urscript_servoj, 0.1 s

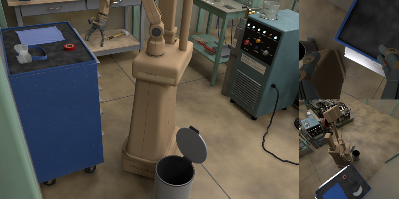R joints 75 13 106 14 56 -3, 225 -310 1061, 41 -17 -90, -25 -96 7, 92, tips 0 -54 122, 10 52 123, -10 53 123. Torso joints 486. Camera 1528 416 1711, -78 -23 -58, -31 95 5
servoj([1.3071, 0.2353, 1.8473, 0.2393, 0.9690, -0.0486])
rq_move(34)
set_thumb([0.000, -0.054, 0.122])
set_index([0.010, 0.052, 0.123])
set_middle([-0.010, 0.053, 0.123])
set_torso([0.486])

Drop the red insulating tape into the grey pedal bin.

servoj([1.3394, 0.3233, 1.7279, 0.1904, 0.9430, 0.1275])
rq_move(32)
set_thumb([0.000, -0.053, 0.122])
